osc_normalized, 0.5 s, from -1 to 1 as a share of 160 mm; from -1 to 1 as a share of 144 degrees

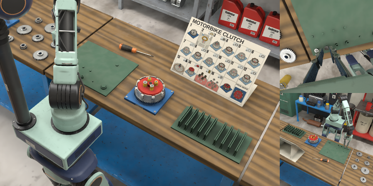R 367 340 946, 0 0 -100, 1 -100 0, 26. Base. Camera -550 -662 2113, 59 36 -72, 56 -83 5

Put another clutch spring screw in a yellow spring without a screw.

[-0.003, -0.007, -0.141, 0.000, 0.000, 0.000, 0.56, 0.000, 0.000, 0.000]
